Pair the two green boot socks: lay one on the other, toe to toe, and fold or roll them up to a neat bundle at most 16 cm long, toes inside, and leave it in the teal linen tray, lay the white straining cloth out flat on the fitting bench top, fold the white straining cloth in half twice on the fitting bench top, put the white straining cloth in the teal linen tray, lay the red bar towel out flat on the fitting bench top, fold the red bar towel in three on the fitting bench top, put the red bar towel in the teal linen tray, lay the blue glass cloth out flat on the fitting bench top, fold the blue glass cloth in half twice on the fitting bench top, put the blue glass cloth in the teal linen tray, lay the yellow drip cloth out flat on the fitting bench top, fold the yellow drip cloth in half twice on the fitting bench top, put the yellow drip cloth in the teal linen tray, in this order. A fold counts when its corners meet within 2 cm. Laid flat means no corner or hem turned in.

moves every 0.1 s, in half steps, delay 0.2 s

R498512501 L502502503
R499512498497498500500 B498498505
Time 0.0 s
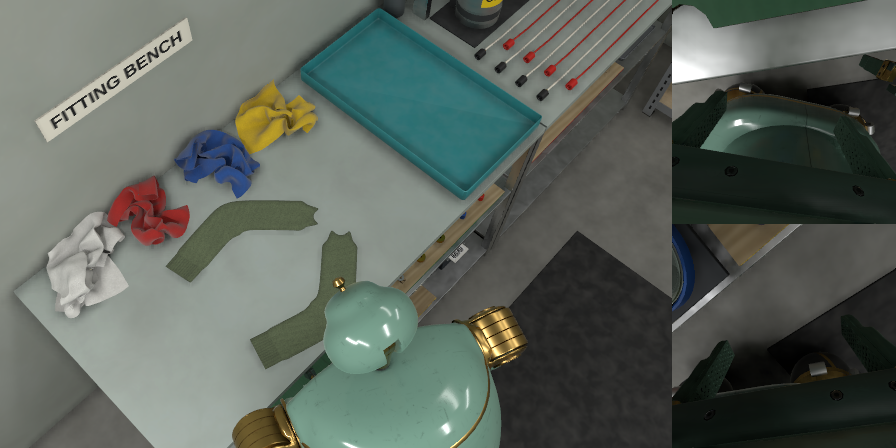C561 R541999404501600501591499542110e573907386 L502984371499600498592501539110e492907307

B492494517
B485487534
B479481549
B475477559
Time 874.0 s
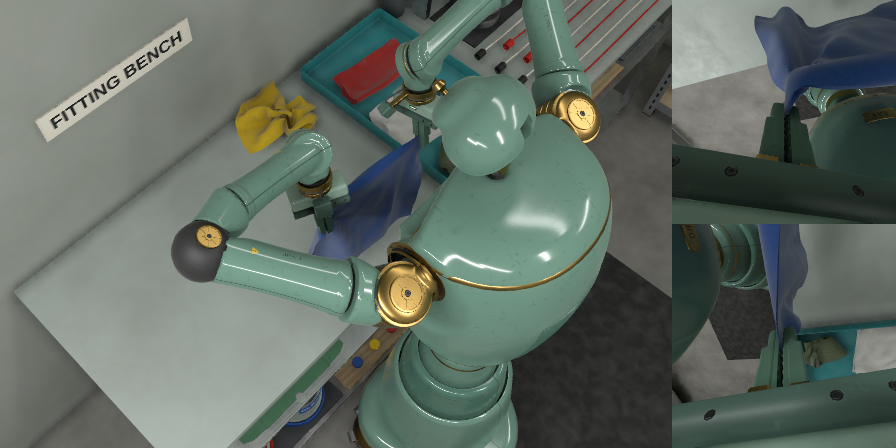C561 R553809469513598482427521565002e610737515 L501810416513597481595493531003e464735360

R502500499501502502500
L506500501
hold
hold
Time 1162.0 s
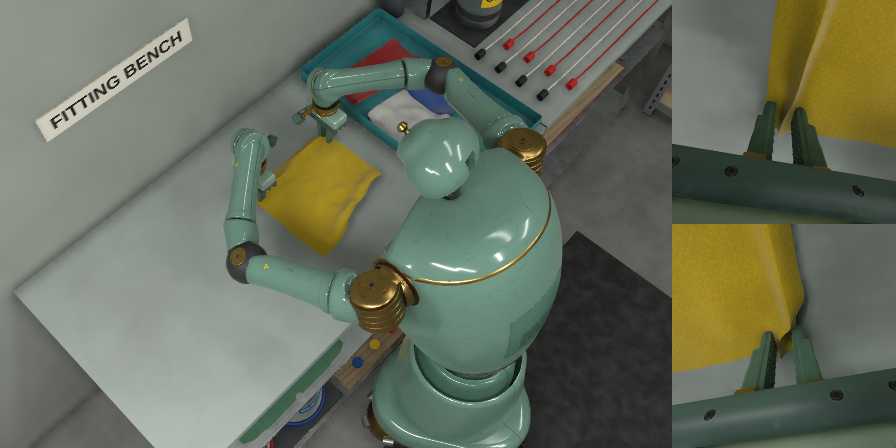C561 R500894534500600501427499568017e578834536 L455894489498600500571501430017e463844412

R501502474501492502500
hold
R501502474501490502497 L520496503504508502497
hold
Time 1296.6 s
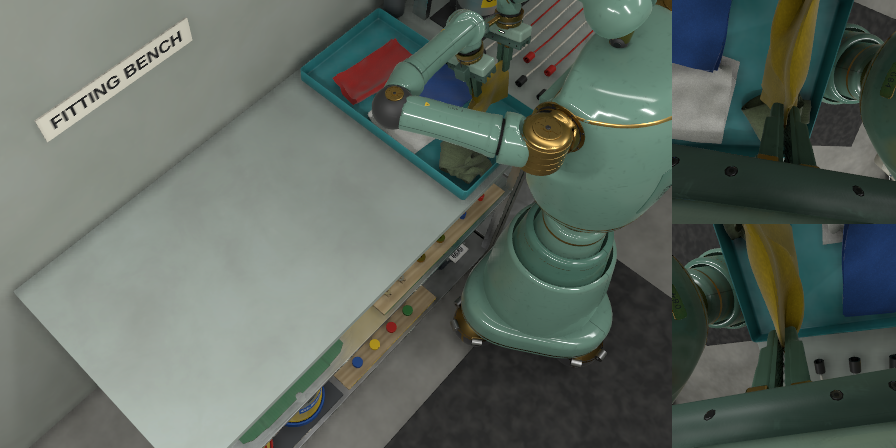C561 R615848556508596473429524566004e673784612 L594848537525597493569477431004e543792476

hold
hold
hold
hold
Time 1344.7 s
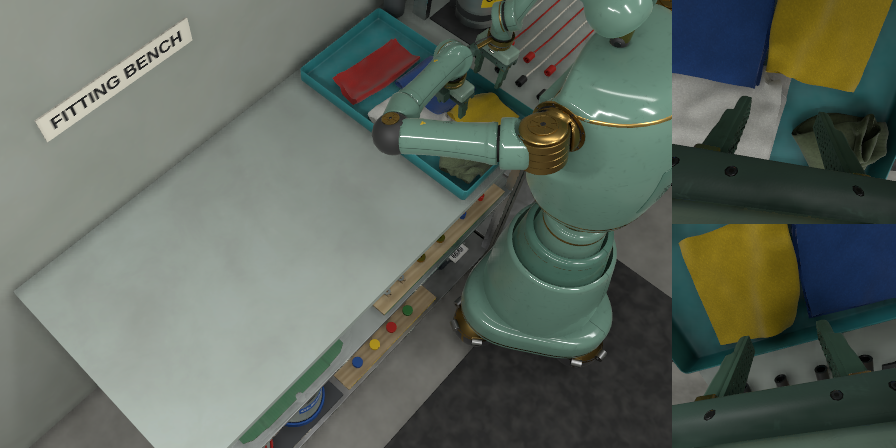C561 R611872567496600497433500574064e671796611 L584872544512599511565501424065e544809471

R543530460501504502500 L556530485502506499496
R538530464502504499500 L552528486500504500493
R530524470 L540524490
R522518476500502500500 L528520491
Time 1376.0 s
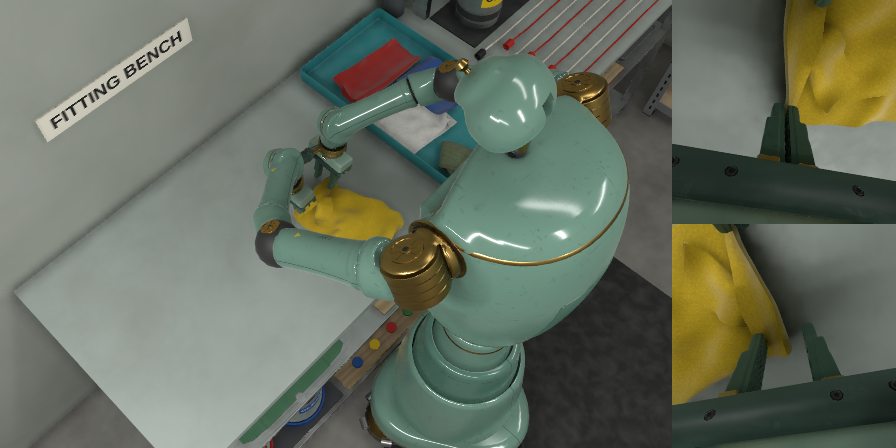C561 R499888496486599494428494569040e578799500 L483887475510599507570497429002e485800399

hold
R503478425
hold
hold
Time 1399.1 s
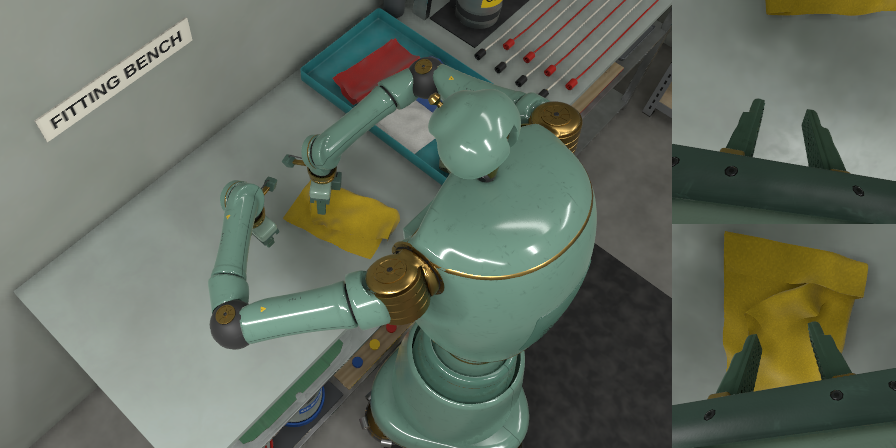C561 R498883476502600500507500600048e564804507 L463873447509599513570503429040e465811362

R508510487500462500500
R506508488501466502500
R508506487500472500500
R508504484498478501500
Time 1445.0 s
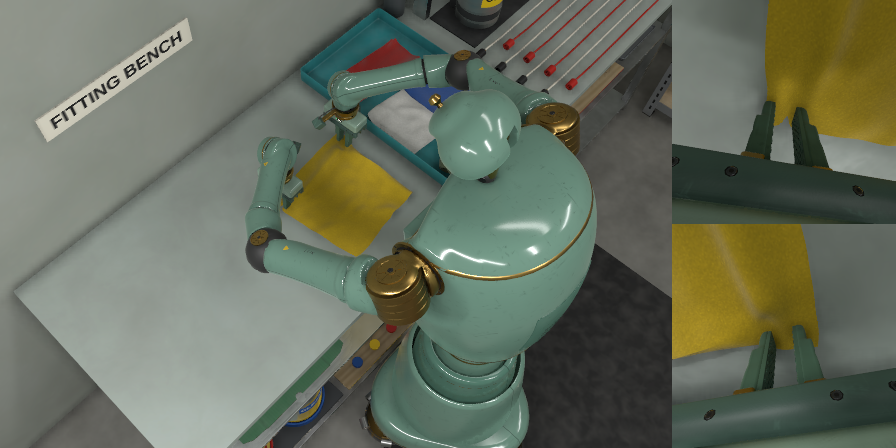C561 R513894531500600501424499565019e588816523 L472894483498600500576501435019e477821407

hold
R493494445
hold
hold
hold
hold
R493496445
hold
R493494445
hold
hold
hold
R493496445
hold
R493494445
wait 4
R493496445
hold
R493494445
R493494445496484505497 L547490510503514498497
hold
R493496445498482504497 L548490507506516498497
hold
R492494446
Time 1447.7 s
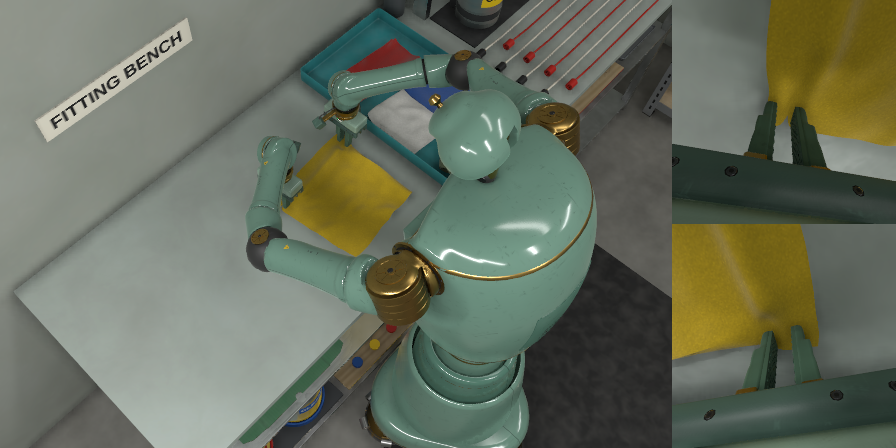C561 R513894531499600501424499565016e588816523 L472894483498600499576501435016e478821407

hold
R492494446496484505497 L549490508505514496497
R493494445
R493494445496482505497
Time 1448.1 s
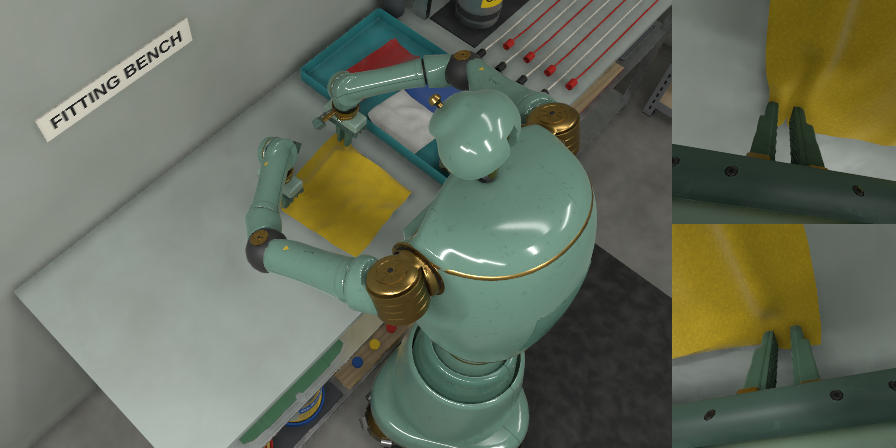C561 R513894531500600501424499565015e588816523 L472894483498600500576502435013e477821407

hold
R492494446498484504497 L546490508505514496497
L546490508505514496507
R493494445496482505508
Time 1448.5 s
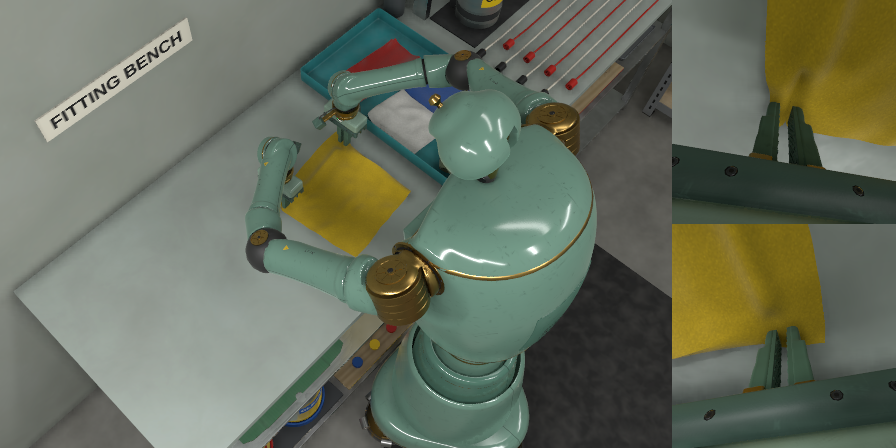C561 R513894531500600501424499565008e588816523 L472894483498600500576501435011e477821407

hold
hold
R493496445497484502500 L549490508506516498500
hold
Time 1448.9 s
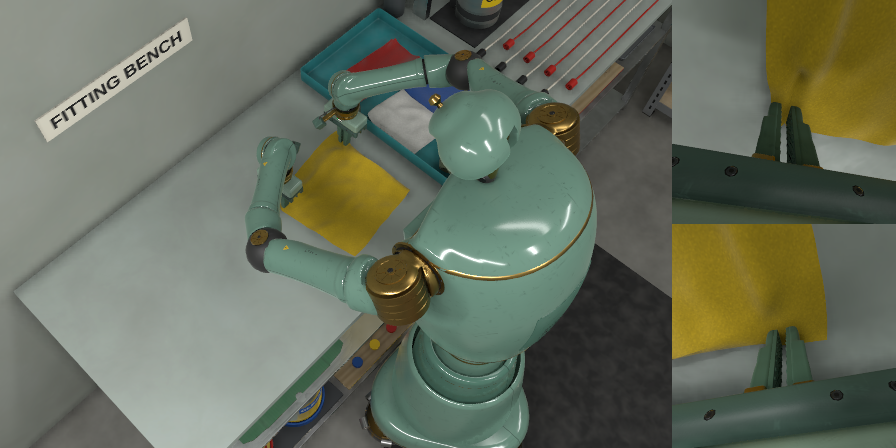C561 R513894532499600501424499565006e589816523 L472894483498600499576501435008e477821407

R493494445
hold
hold
hold
hold
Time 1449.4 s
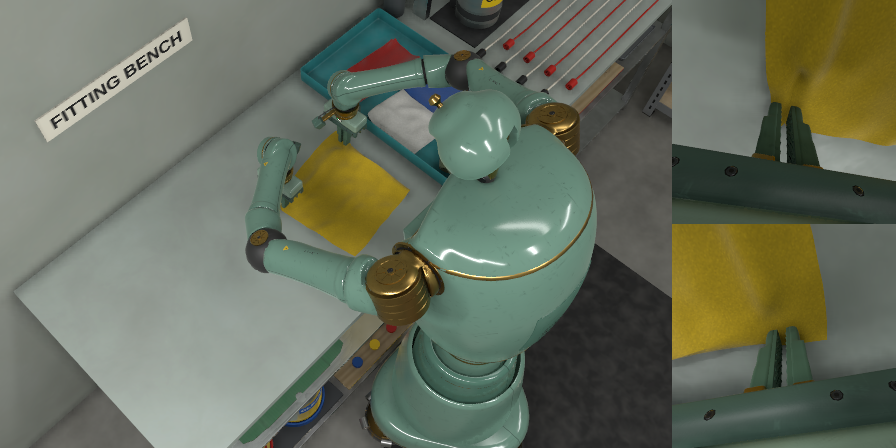C561 R513894532500600501424500565007e588816523 L472894483498600500576501435008e477821407

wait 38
R492496443496482505497 L547488510506514498497
hold
R495494444498482504507 L546490508
L546490508505516496507
R492494443
hold
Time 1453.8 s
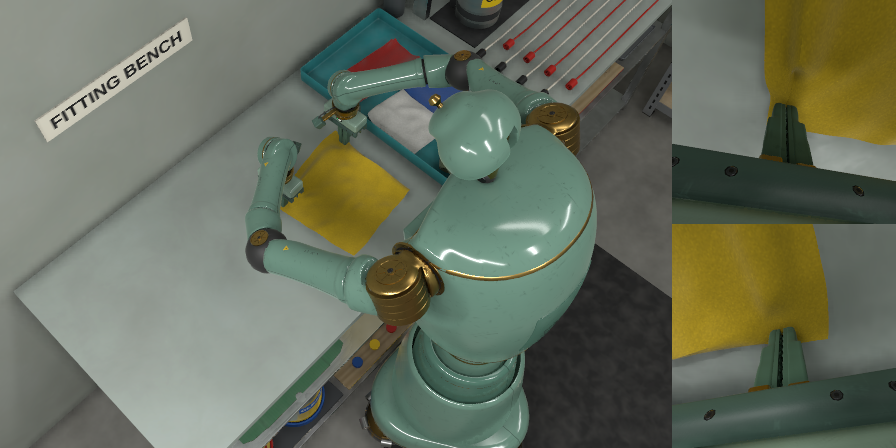C561 R513894532500600501424499565004e588816523 L472894483498600500576502435000e477821407

R492494443496482505497 L549490508506514498497
hold
hold
hold
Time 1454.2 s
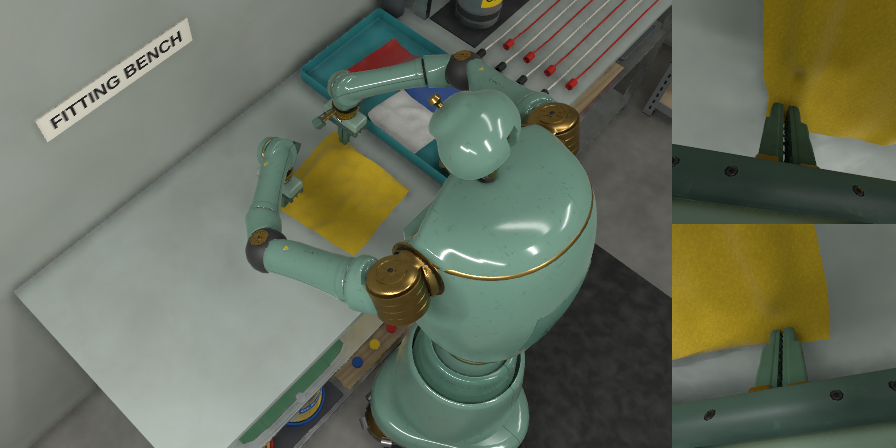C561 R513894532500600501424499565000e588816523 L472894483498600500576502435002e477821407

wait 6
R495492444 L546488508
R495488444 L546484508503514498500
R493482445 L548480507
R493478445497484502507 L548476507505514496514
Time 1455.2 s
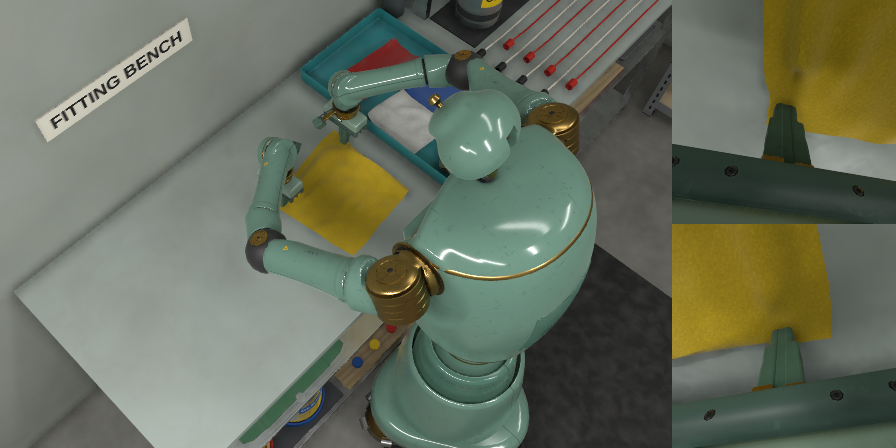C561 R513894532500600501424499565000e589816523 L472894483498600500576502435000e477821406

R493474445 L548472507506512498507
R491474442497482502528 L549472505506512498528
R487476442495484504500 L551476504503510498500
R481478442496484505522 L551478501503506498528
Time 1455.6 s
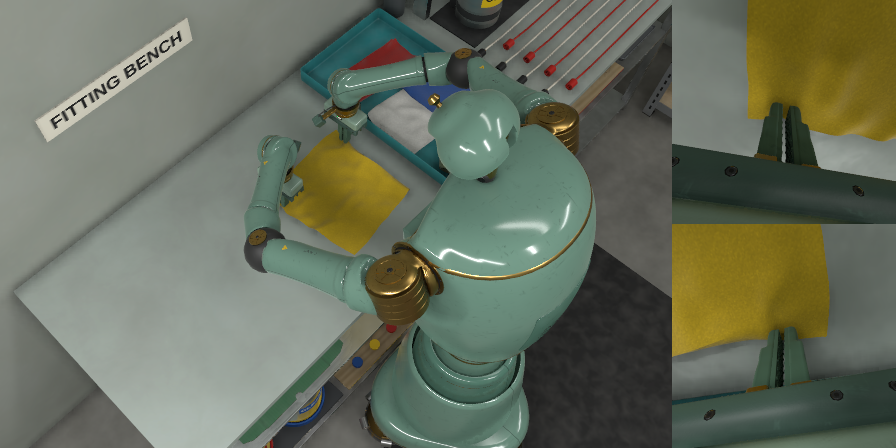C561 R513892532501600501424500565018e589815524 L472892483498600499576501435007e477820406

R478480441496486505500 L553480500506504498500
R477482440 L552482499506504498500
R480488437 L548490501504506499500
R483494435 L547496502504508499500
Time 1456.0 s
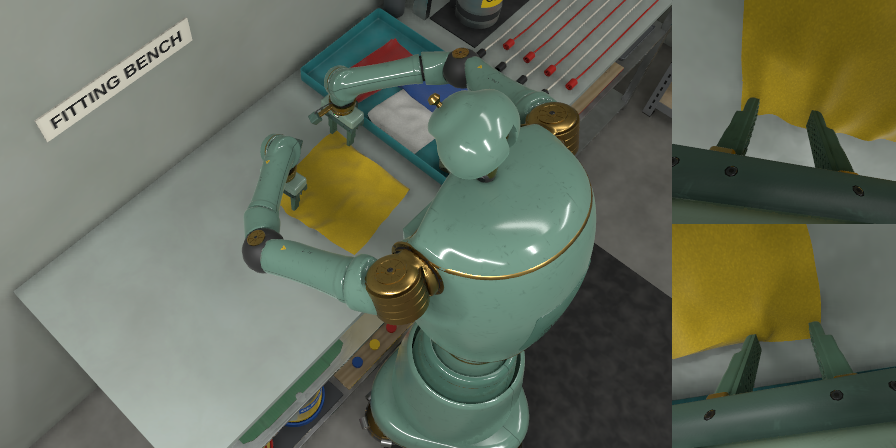C561 R511890532501600501426500567050e587814523 L474890482498600499580501439050e476820405

R486498435495482504500 L544500502
R486498435 L538502501503508498500
R487496432 L535502504
R487492430 L536498505504510499500
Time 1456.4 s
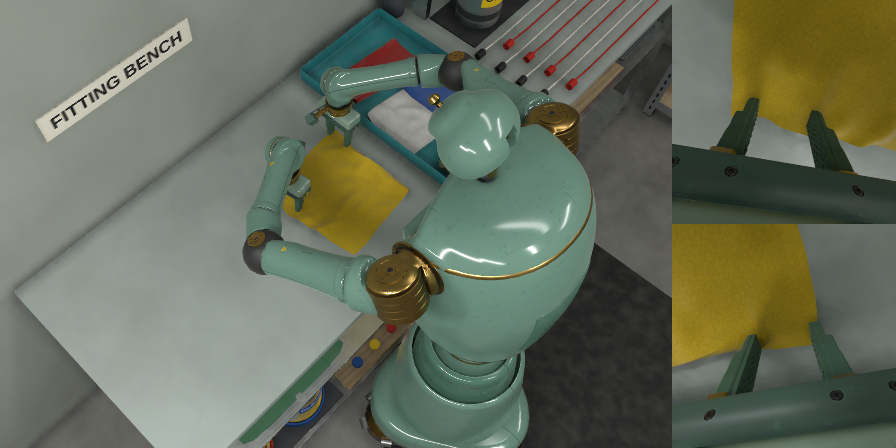C561 R509892532502600500427501568050e584815521 L476892482498600499581501441050e476820405

R487488430
hold
hold
hold
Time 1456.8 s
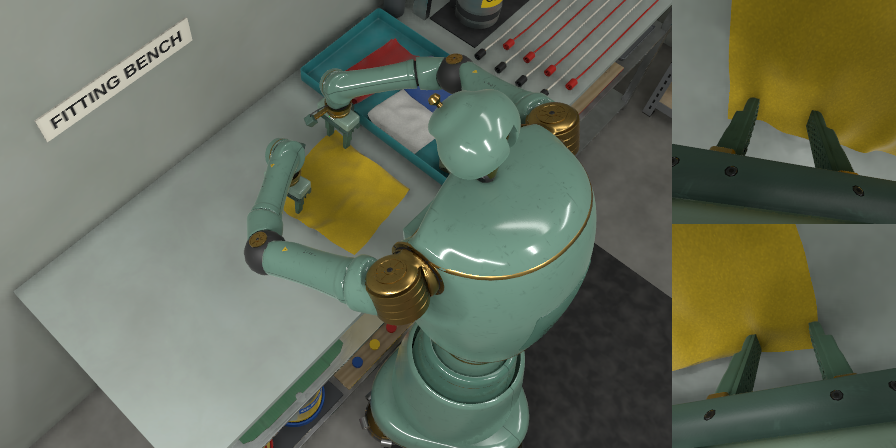C561 R509893532502600500427501569050e583816520 L476894482497600499582502442050e477821405

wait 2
R489486428 L538490504
R489488428 L538492504
R486488428
R486490428
hold
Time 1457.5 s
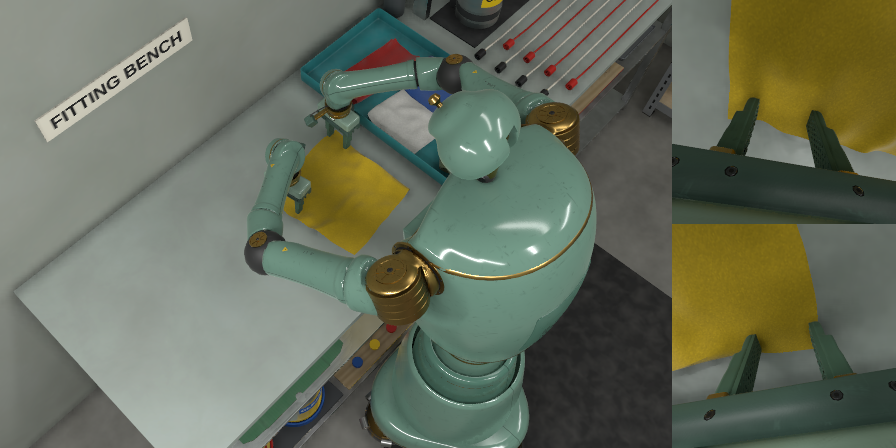C561 R509894533502600501427501569050e583816520 L476894482497600499582502442050e477821405

L536494505
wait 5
L538492504
hold
hold
hold
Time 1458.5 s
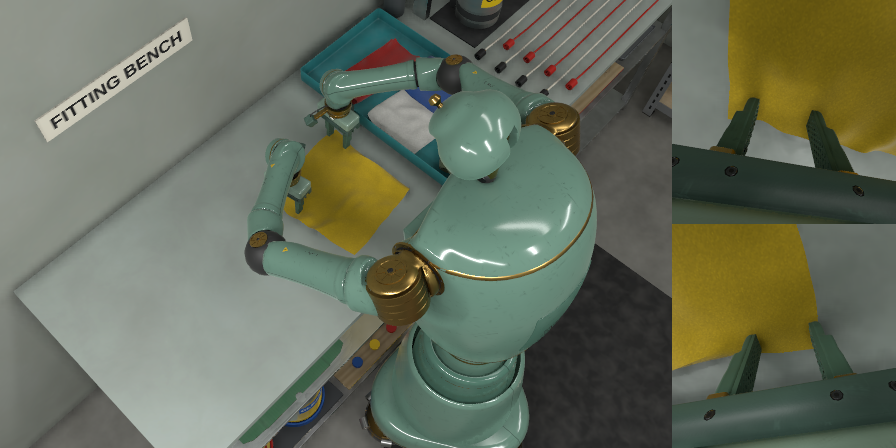C561 R509894533502600501427501569050e583816520 L476894482497600499582502442050e477822406

L535486504
L535482504
L534476505
L531472504
L524474509506514498500
L520480513
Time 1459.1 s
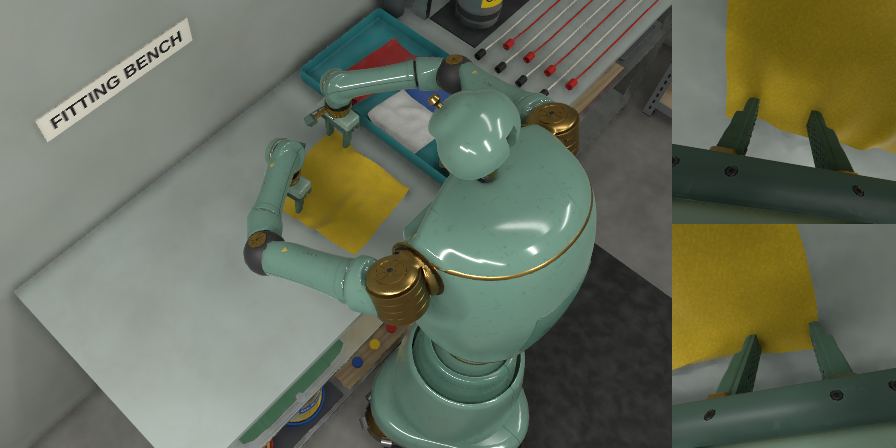C561 R509894533502600501427501569050e583816520 L476892482498600499581502442050e476821405

L522488513504514499500
L527494512504514499500
L533498510
L539498508505514496500
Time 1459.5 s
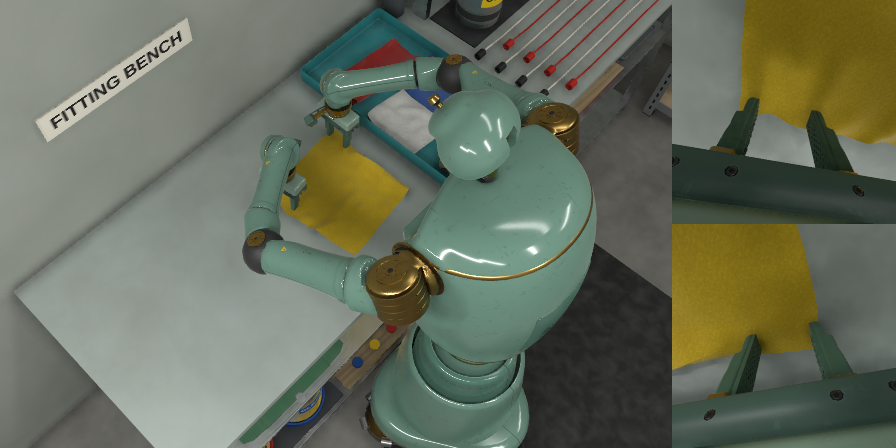C561 R509894533502600501427501569050e583816520 L473891483498600500580502441050e476820406

L542494509
hold
hold
hold
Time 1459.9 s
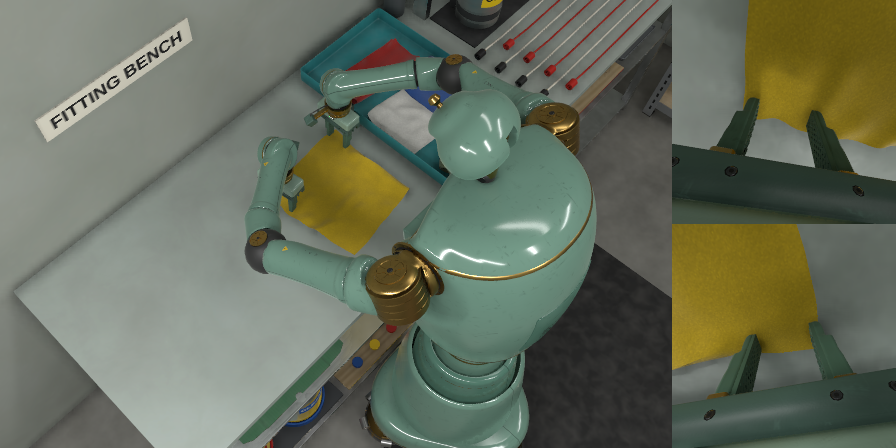C561 R509894533502600501427501569050e583816520 L472893483498600500580501440050e477821406

R487488422
L543488510
L544490509
L544490509
hold
L546490508506514498500
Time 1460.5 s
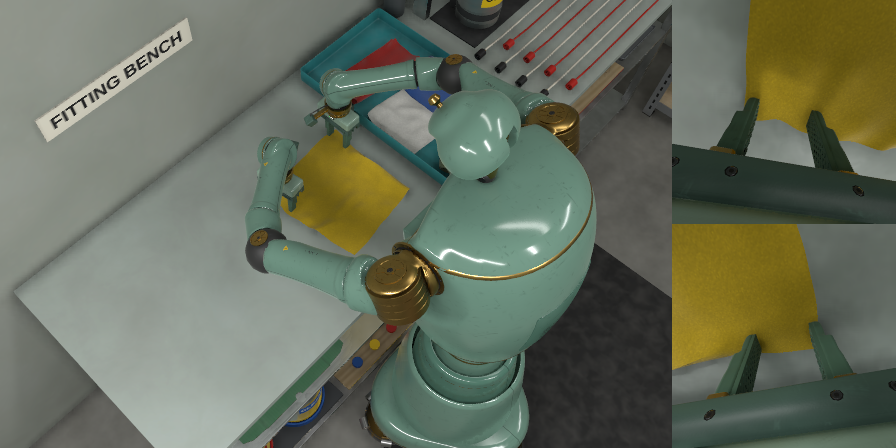C561 R509894533502600501427501569050e583816520 L472894483498600500580501441050e477821406

R488490424
hold
hold
hold
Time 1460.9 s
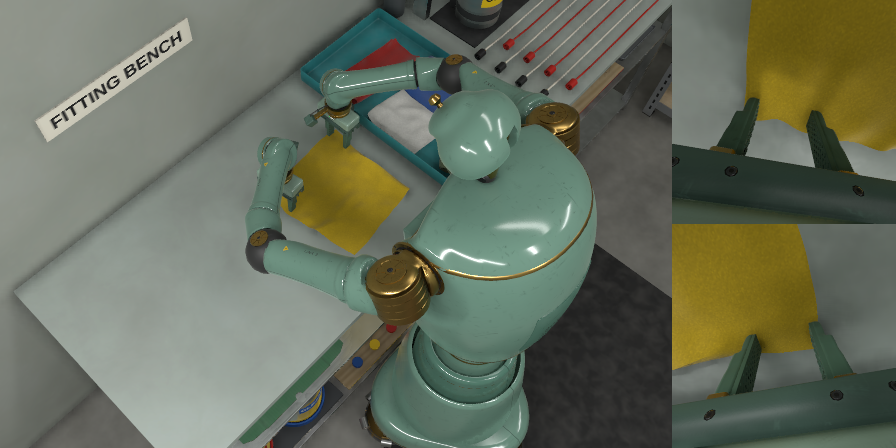C561 R509894533502600501427501569050e583816520 L472894483498600500580502441050e477821406

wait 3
L546490508505514496500
hold
R488488424
hold
R486490425
L549490508
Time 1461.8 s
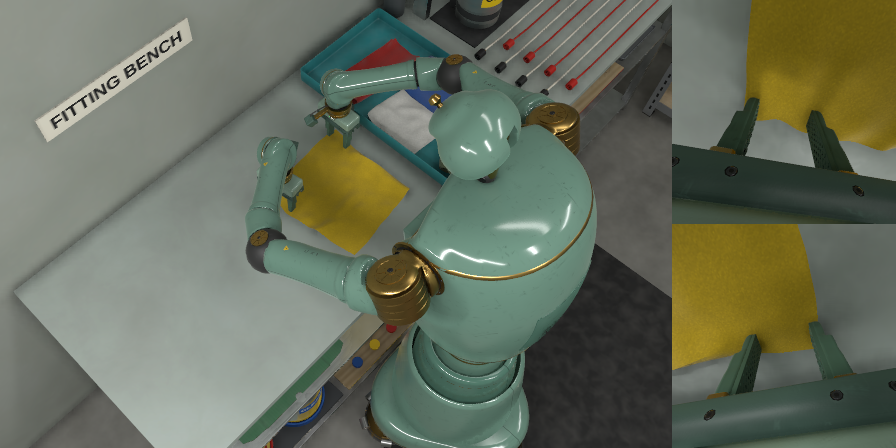C561 R509894533502600501427501569050e583816520 L472894483498600500581501441050e477821407

hold
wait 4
R486488425495478506500
hold
hold
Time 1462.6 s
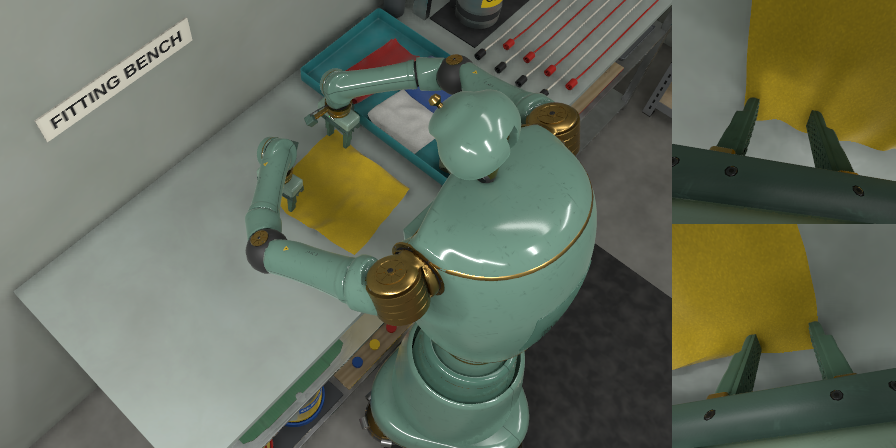C561 R509894533502600501427501569050e583816520 L472894483498600500581501441050e477821407

hold
R486490425
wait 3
R486490425495480506497 L549490508505514496497
hold
R486488425495478506497 L549490508505516496497
hold
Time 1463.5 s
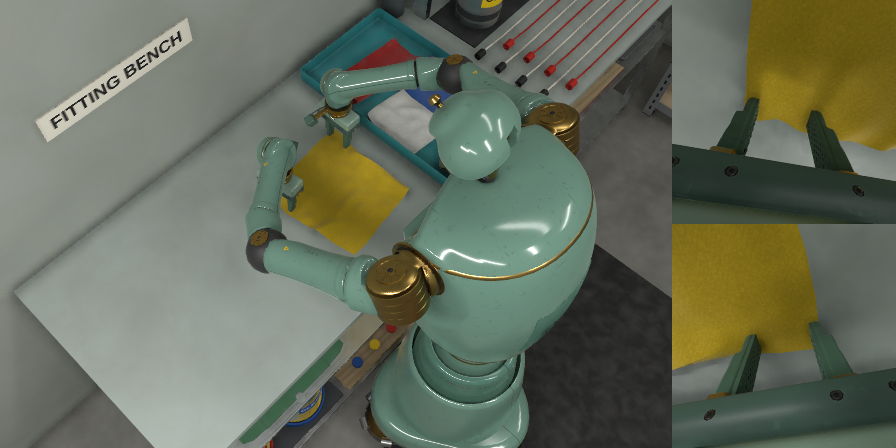C561 R509894533502600501427501569047e583816520 L472894483498600500581501441047e477821407

R486490425495478506497 L549488508505516496497
hold
L550490507
hold
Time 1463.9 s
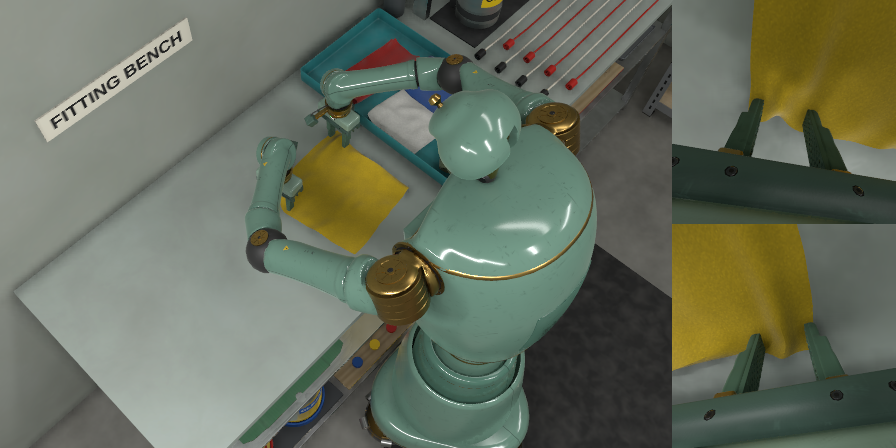C561 R509894533501600500427501568041e583816520 L471894483498600499581501441041e477821407

R486488425495480506497 L550488507505516496497
hold
R486490428 L550490510
hold
hold
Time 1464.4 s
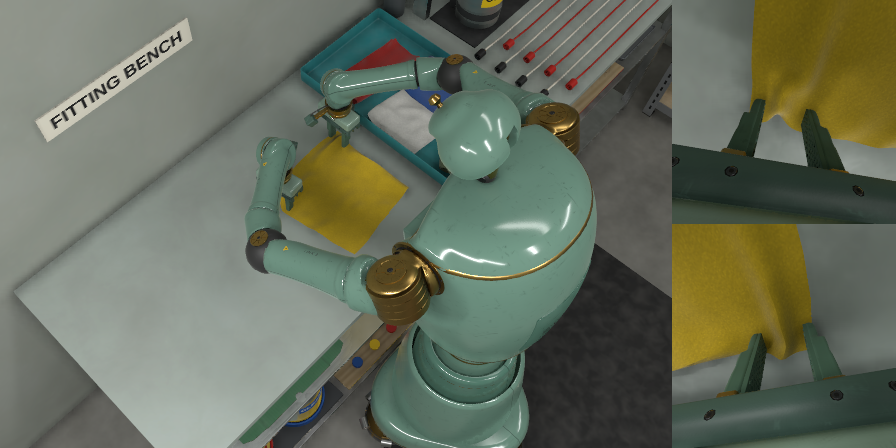C561 R509894533502600500427501569038e583816520 L471894483498600499580501441039e477821406

hold
L550488507
hold
R487488427
L550490510
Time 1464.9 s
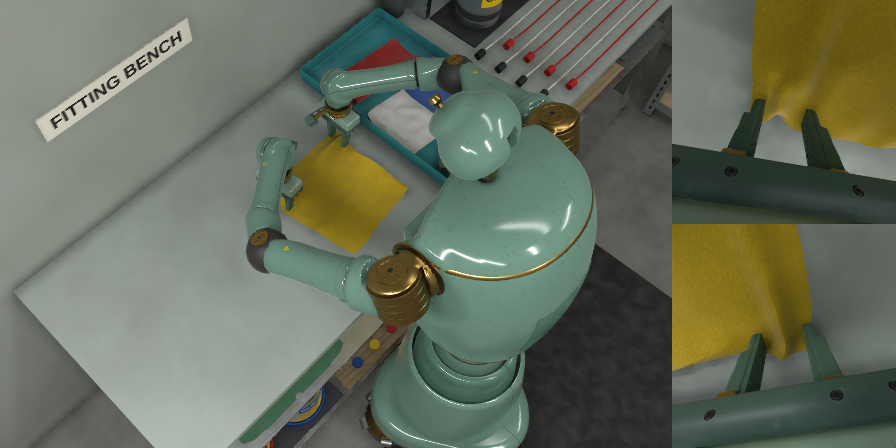C561 R509894533501600500427501569038e583816520 L471894483498600499581501441038e477821406

hold
L552488509
R485490426495478506497 L552488509506516498497
hold
